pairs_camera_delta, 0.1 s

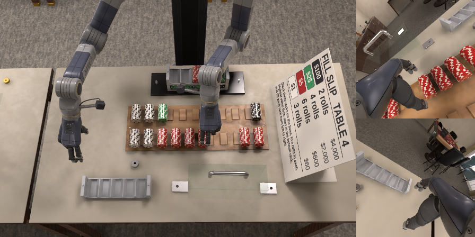R -340 96 1244, 3 43 90, -15 89 -42, 90, tips 14 -6 124, 24 99 126, 6 99 125, -10 40 66, -21 39 59. L 100 46 1325, 3 43 90, 0 -90 43, 82, tips 15 2 125, 24 -95 126, 6 -95 126, -10 -40 66, -21 -39 59. Base. Camera 1303, -3 -43 -90

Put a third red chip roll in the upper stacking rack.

R: position x=+0 y=+0 z=+0 grip=+1 thumb thumb_x=+0 thumb_y=-1 thumb_z=+0 index index_x=+0 index_y=+1 index_z=+0 middle middle_x=+0 middle_y=+1 middle_z=+0 ring ring_x=+0 ring_y=+0 ring_z=+0 little little_x=+0 little_y=+0 little_z=+0 | L: position x=+0 y=+13 z=+28 rotation rx=-0.4 ry=-0.1 rz=+0.0 thumb thumb_x=+0 thumb_y=+0 thumb_z=+0 index index_x=+0 index_y=+0 index_z=+0 middle middle_x=+0 middle_y=+0 middle_z=+0 ring ring_x=+0 ring_y=+0 ring_z=+0 little little_x=+0 little_y=+1 little_z=-1 | base forward=+0 left=+0 turn_left=+0.0
